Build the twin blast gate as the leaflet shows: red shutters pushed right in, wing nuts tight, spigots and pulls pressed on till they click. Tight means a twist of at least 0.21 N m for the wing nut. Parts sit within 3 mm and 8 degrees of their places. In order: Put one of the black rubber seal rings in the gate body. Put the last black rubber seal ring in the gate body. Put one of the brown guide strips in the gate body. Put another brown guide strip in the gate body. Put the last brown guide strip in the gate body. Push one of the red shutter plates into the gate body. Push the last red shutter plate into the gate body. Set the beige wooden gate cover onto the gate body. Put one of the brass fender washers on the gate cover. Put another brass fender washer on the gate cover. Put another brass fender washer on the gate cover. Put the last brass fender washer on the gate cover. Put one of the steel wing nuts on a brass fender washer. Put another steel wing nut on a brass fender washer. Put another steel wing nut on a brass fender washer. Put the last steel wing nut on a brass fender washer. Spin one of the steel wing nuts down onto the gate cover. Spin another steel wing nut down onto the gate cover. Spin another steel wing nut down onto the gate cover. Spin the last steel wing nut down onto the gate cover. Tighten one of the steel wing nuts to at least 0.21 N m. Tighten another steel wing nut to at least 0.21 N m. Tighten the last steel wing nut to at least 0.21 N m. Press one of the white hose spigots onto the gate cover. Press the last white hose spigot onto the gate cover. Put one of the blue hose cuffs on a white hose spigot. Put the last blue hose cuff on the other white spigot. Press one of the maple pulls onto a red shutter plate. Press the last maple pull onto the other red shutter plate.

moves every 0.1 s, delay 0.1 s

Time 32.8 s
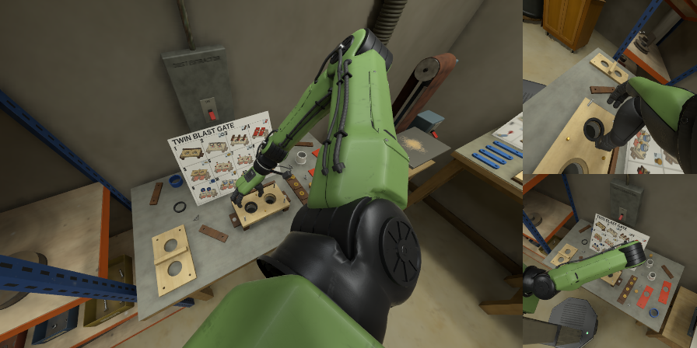C551 R487646335500600499411500454070t515504624i524589625m506589626r490540566e546536347 E451552

B500500521
B500500537
B500500550
R498499500 B500500560
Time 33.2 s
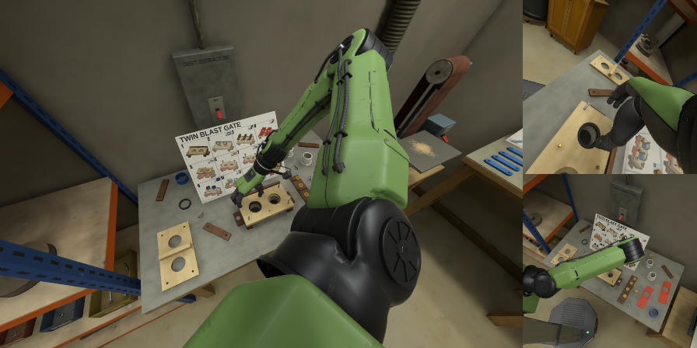C551 R487646335500600500411499454070t515504624i524589625m506589626r490540566e546536347 E451552

B500500568
B500500573
B500500575
B500500573
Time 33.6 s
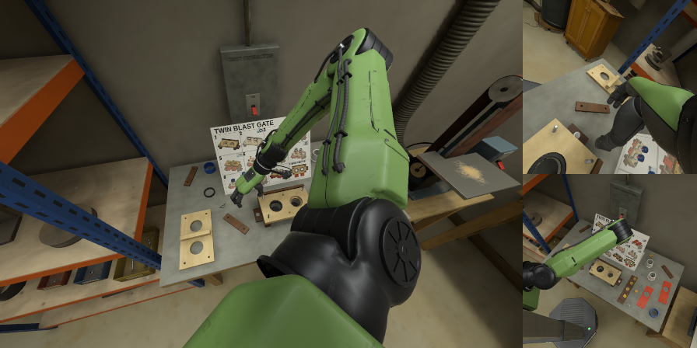C551 R487646335500600499411500454070t515504624i524589625m506589626r490540566e542536348 E451552

B500500569
B500500562
B500500552
B500500540
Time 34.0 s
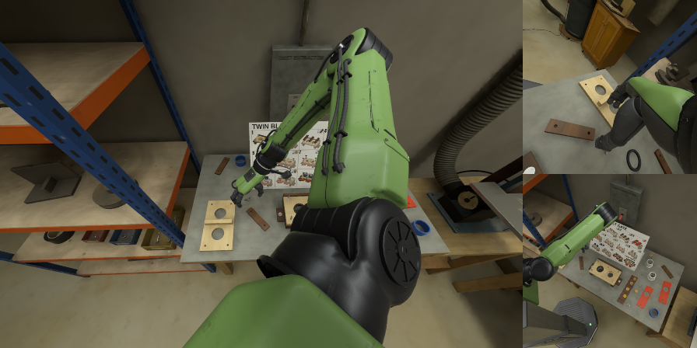C551 R487646335500600499411500454070t515504624i524589625m506589626r490540566e543536348 E451552

B500500526
R501500500 B500500511
hold
hold
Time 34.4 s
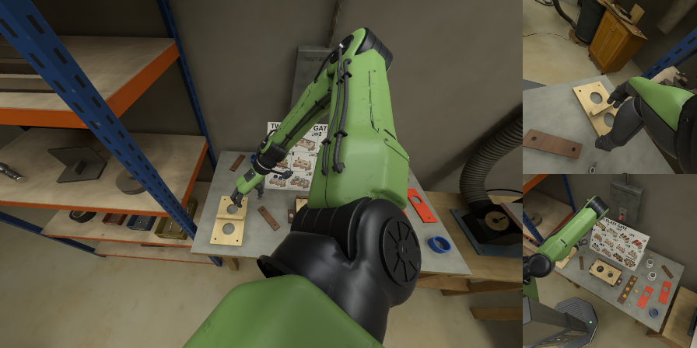C551 R487646335500600499411500454070t515504624i524589625m506589626r490540566e546536347 E451552

hold
R500500500
hold
hold
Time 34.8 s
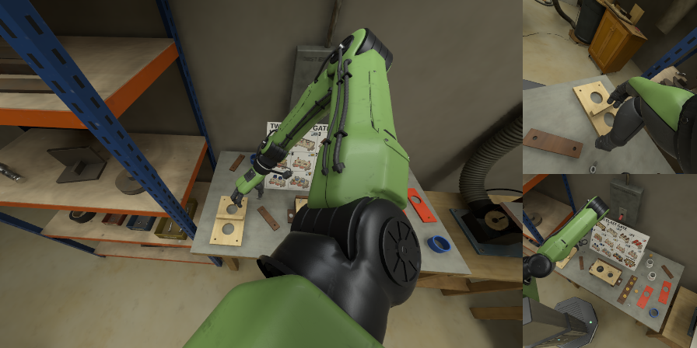C551 R487646335500600499411500454070t515504624i524589625m506589626r490540566e546536347 E451552

R500501502500503499500
R500502505500505498500
R500502508500508497500
R499503511500511496500
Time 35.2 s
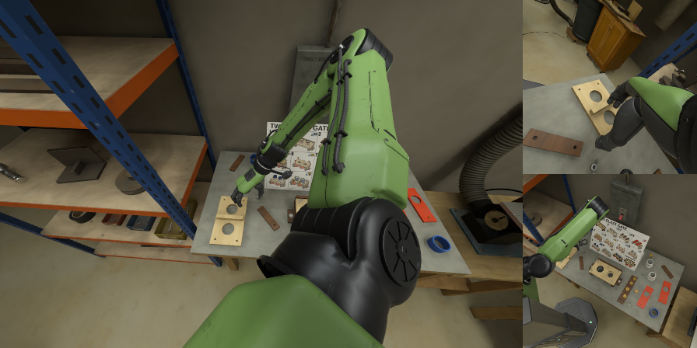C551 R487646336501600500410501457070t515504624i524589625m506589626r490540566e546536347 E451552

R499503513501514495500
R500503514501515495500
R500502515501516496500
R499502516501516496500
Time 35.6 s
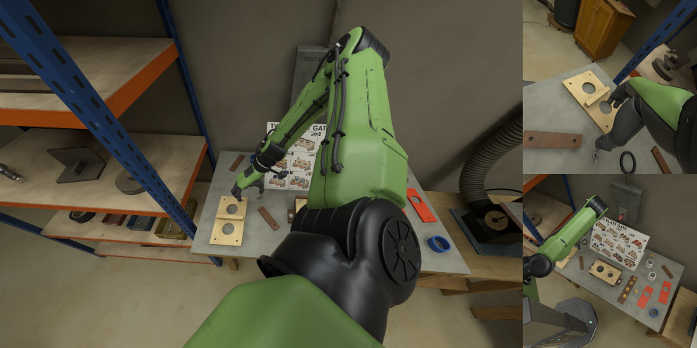C551 R488647342508600499403507475070t515504624i524589625m506589626r490540566e544536347 E451552

R499502516501516497500
R499502515501516497500
R498501515501516498500
R498500515501516498500
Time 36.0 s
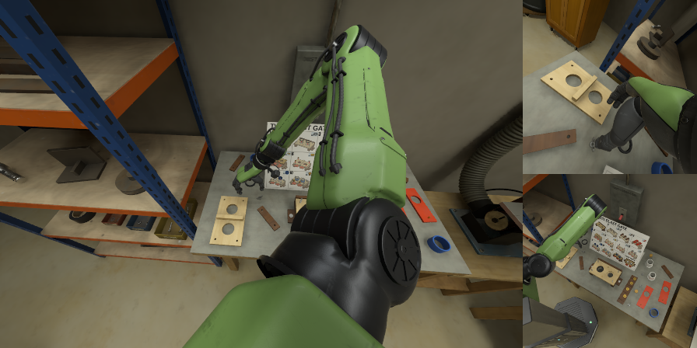C551 R488648349512599498401512499070t515504624i524589625m506589626r490540566e543535347 E451552

R499500516502517499500
R500501517502517500500
R500501517502516500500
R499500516502516500500
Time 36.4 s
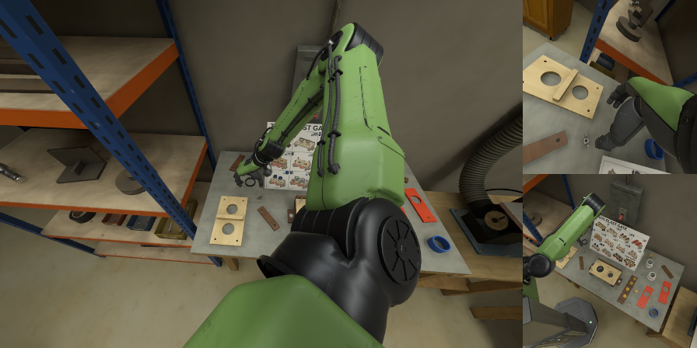C551 R487649356513599496404514524070t515504624i524589625m506589626r490540566e541534348 E451552

R498499516502516501500
R498498517502516502500
R498497517502516502500
R499497517502516503500
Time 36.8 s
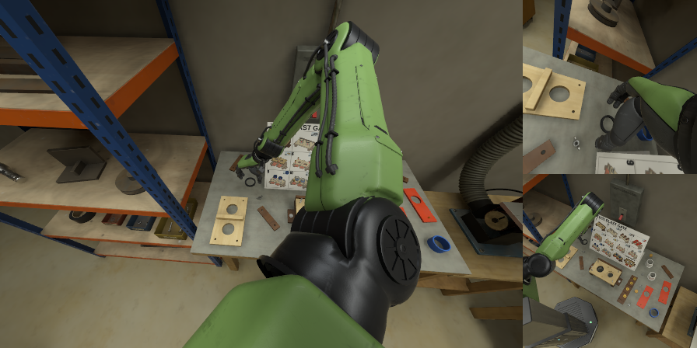C551 R487648363511599496412512547070t515504624i524589625m506589626r490540566e539534348 E451552

R499497518503516503500
R499496518503515503500
R499496516503514504500
R499496514503513504500
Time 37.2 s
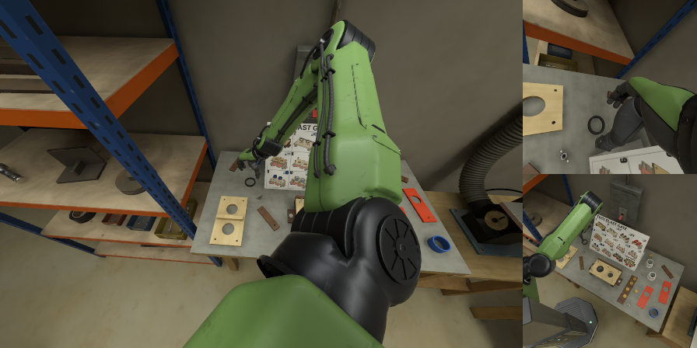C551 R486647371506600497425506566070t515504624i524589625m506589626r490540566e537533348 E451552

R498496510502510503500
R498497506501506503500
R499498503501503501500
hold
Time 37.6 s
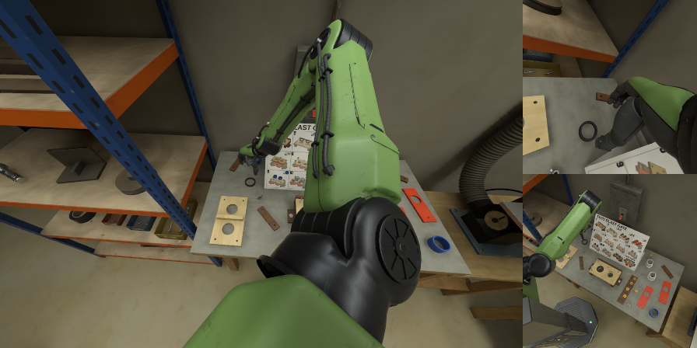C551 R486646375501600499435501576070t515504624i524589625m506589626r490540566e536533348 E451552

R500500500500500500500
hold
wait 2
R500504499e501505500
R500512499e501513500
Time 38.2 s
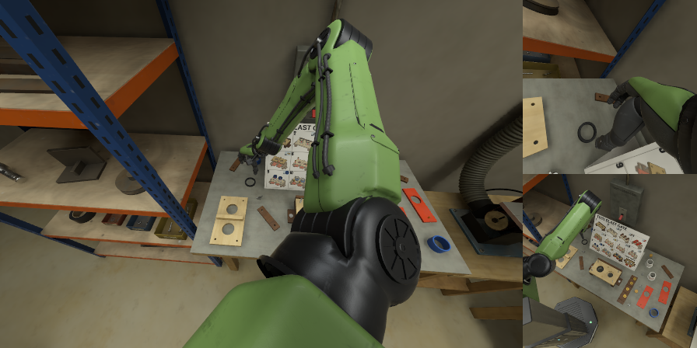C551 R486645376500600500437500577070t515504624i524589625m506589626r490540566e536533348 E451552

R500521500e497519500
R499527501e493523501
R499528500e492523501
R499526500e495523501
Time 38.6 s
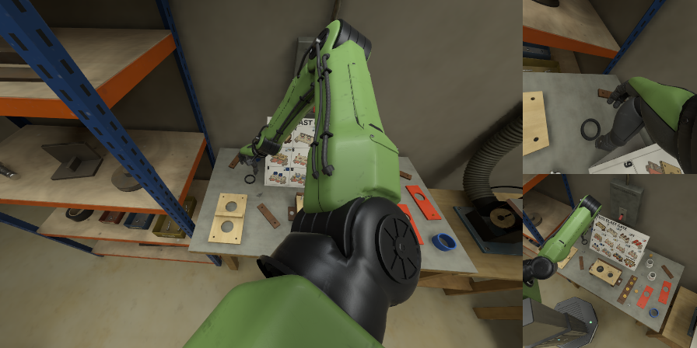C551 R486646376501600500437501577070t515504624i524589625m506589626r490540566e535533349 E451552

R500524500e498522500
R500519500e505522499
R500512500e509516499
hold
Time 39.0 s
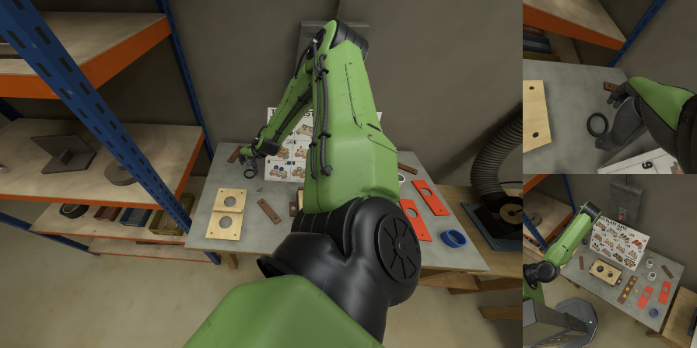C551 R486646376501600500437501577070t515504624i524589625m506589626r490540566e535533349 E451552

hold
hold
hold
hold
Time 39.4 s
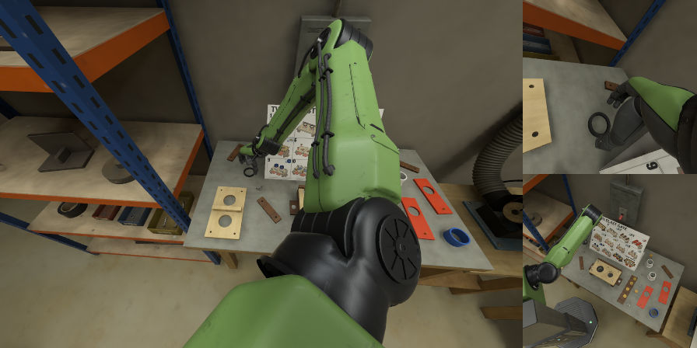C551 R486645376500600500437500577070t515504624i524589625m506589626r490540566e536533348 E451552

R500502500e500503500
R500509500e500509500
R500516500e500516500
R500519500e500519500
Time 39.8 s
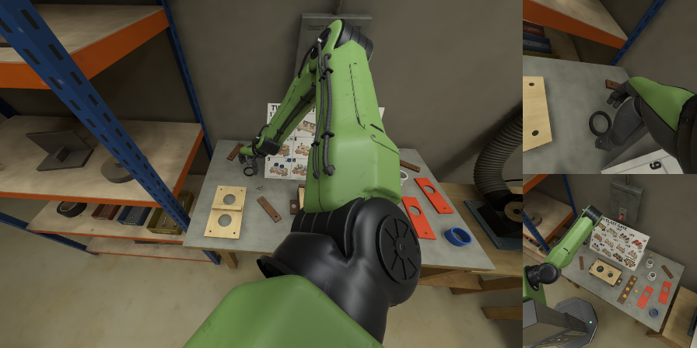C551 R486645376500600500437500577070t515504624i524589625m506589626r490540566e536532349 E451552

R499515500e500515500
R499507500e500508500
hold
hold
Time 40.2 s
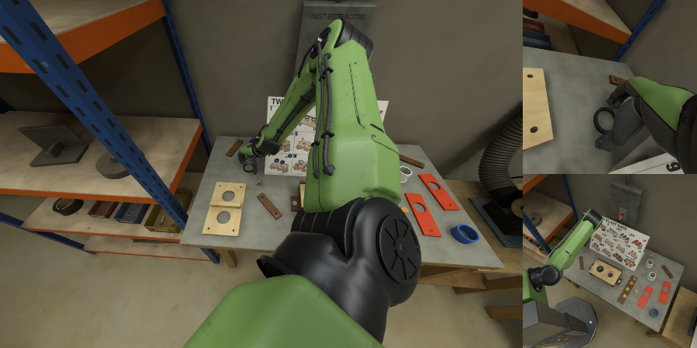C551 R485645376500600500437500577069t515504624i524589625m506589626r490540566e536533348 E451552

hold
hold
Rt500505500i500495500m500495500
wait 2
Rt500504500i500495500m500495500
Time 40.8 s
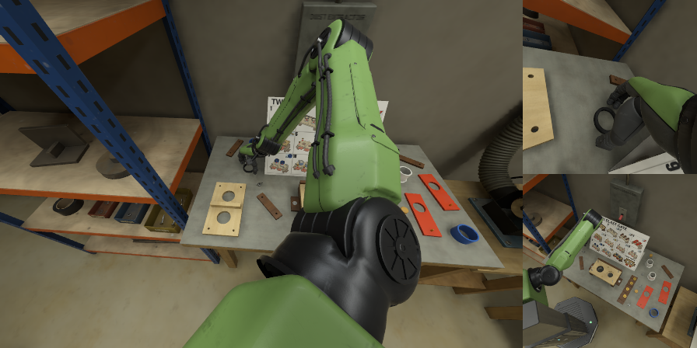C551 R485645376500600500436500577063t515508624i524585625m506586626r490540566e536533348 E451552

Rt500504500i500495500m500495500
Rt500504500i500495500m500495500
Rt500504500i500495500m500494500
Rt500504500i500495500m500494500
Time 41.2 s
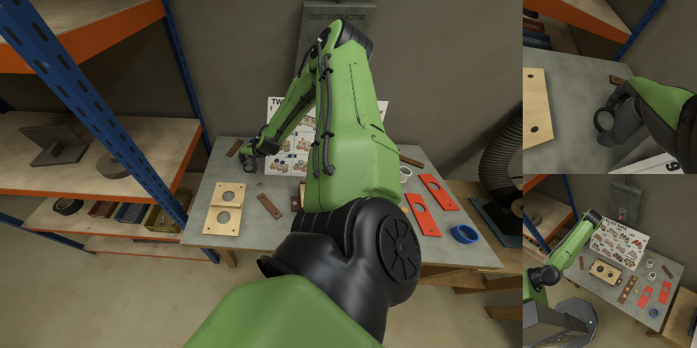C551 R485645376500600500437500577052t515512624i524579625m506580626r490540566e536533348 E451552

Rt500504500i500495500m500494500
Rt500499500i500495500m501494500
Rt500504500i500499500m500498499
Rt501509499i500498499m500497498r500500497
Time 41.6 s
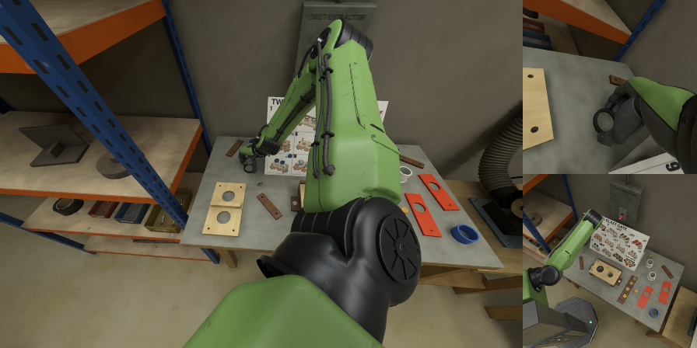C551 R485645376500600500437500577047t515513625i524575626m506575626r490540566e536533348 E451552

Rt501511499
Rt501511499i499496499m500496499r500500497
Rr500500497
R500498500m500495499r500500497
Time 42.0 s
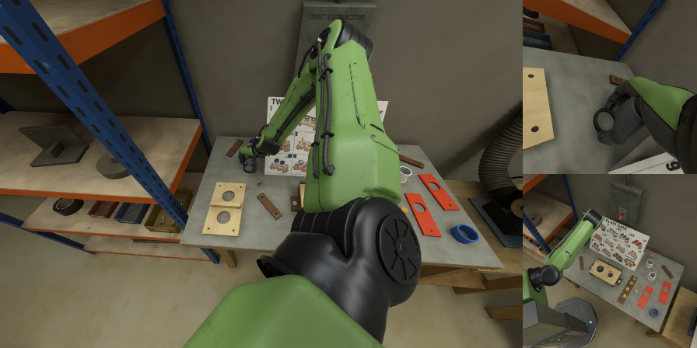C551 R485645376500600500436500577045t515515624i524576625m506575625r490540563e536533348 E451552

R500492500r500500497e501493500
R500484500r500500497e499484500
R500476499e502478500
R500472499r500501497e508478499
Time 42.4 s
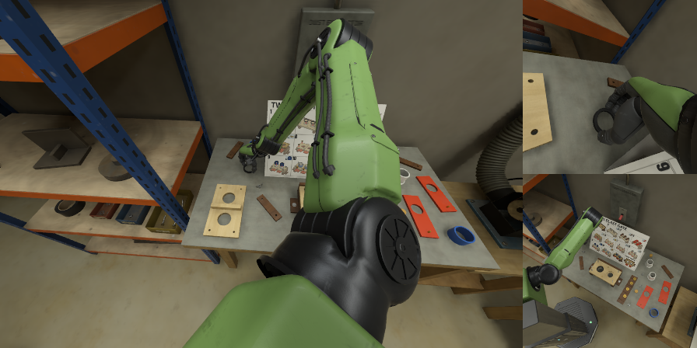C551 R485645376500600500436500577038t516520624i523573625m506573625r490540559e536534348 E451552

R501472500t500505499i500496500m500496500e507477499
R501473500t499498501i501501501m500500501r500500503e505478499
R500475500t499501501i501498501m500497501r500499509e502478500
R500476499t499501501i501497501m500497501e499478500
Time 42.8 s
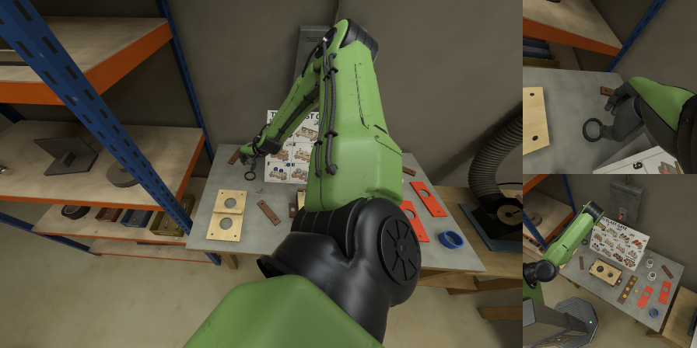C551 R485644376499600501436499577031t516524624i523571625m506569625r490541559e538534348 E451552

R500478499t500504500i500495500m500496500e498478500
R500482499t500505500i500494500m500495500e492478501
R500489500t500505500i500494500m500495500e493485501
Rt500504500i500494500m500495500
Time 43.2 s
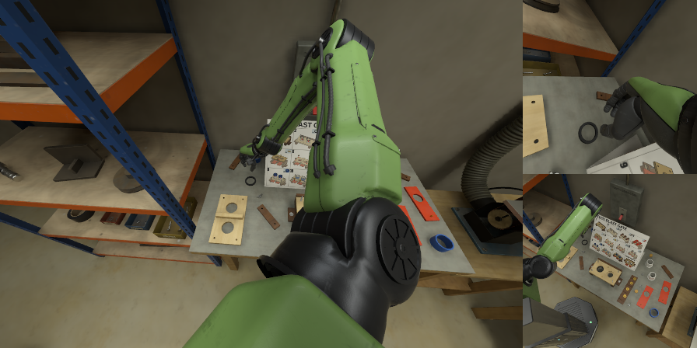C551 R485645376500600500436500577022t515528624i524565626m506564625r490540566e537534348 E451552

Rt500504500i500494500m500495500
Rt500504500i500494500m500495500
Rt500504500i500494500m500495500
Rt500505500i500494500m500495500
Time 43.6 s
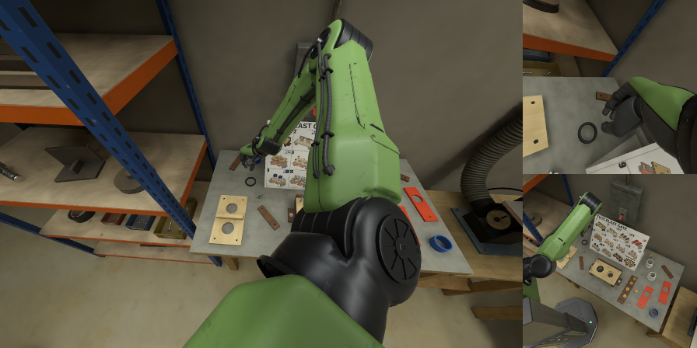C551 R485645376500600500437500577010t515533624i524558626m506558625r490540566e536533348 E451552

Rt500505500i500493500m500495500
Rt499500500i500498500m501500500
R500499500t499490500i499508499m500513500
R500498499501500501500t500481500i500522500m500519500
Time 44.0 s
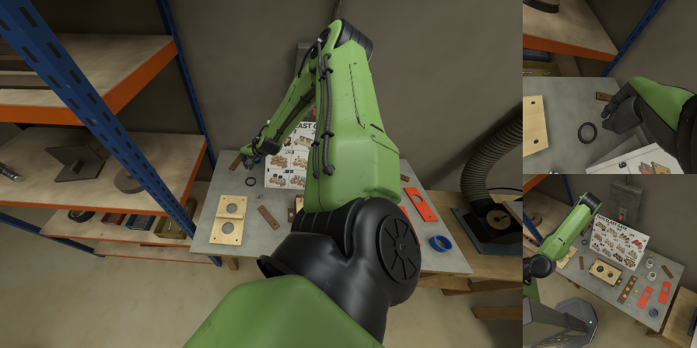C551 R486645376500600500437500577002t515536625i524552626m506554625r490540566e536533348 E451552

R501497498t500475500i500529500m500522500
R501498498501500501500t500476500i500529500m500521500
Rm500518500
hold
